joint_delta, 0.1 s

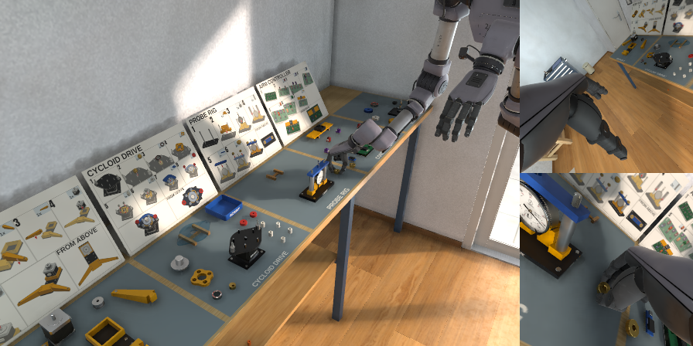R joints -12 7 75 -35 -57 92, 322 -423 18, 0 0 -100, 31 -95 0, 20, tips 15 29 125, 22 63 126, 5 63 125, -11 40 60, -27 38 54. L joints 26 -15 124 164 111 171, 510 96 453, 0 0 -100, -100 0 0, 96, tips 15 12 123, 26 -105 124, 5 -106 125, -16 -106 122, -40 -102 103. Torso joints 801. Base. Camera 1461 536 911, -52 -67 -52, -78 63 -3

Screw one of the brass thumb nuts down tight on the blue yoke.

R489503541513475481485t501510498i499493498m500497499r500501498l500500499
